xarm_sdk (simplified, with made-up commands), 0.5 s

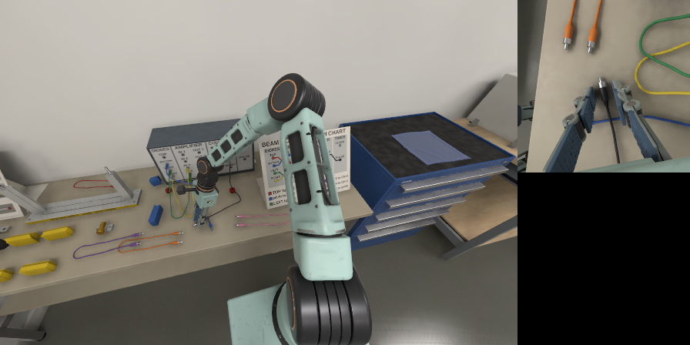R 436 260 24, -12 36 -93, 94 34 1, 28. Base. Head -14 46. Camera -2 115 707, 68 -17 -72, -25 -97 0
arm.set_servo_cartesian([436.1, 259.9, 24.4, 179.7, -22.1, 109.9])
arm.set_gripper_position(174)
base.move(0.0, 0.0, 0.0)
head.move(-14.2, 45.9)

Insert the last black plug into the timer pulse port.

arm.set_servo_cartesian([436.0, 259.8, 23.4, 179.2, -21.9, 110.1])
arm.set_gripper_position(8)
base.move(-0.1, 0.0, 0.0)
head.move(-14.2, 45.8)
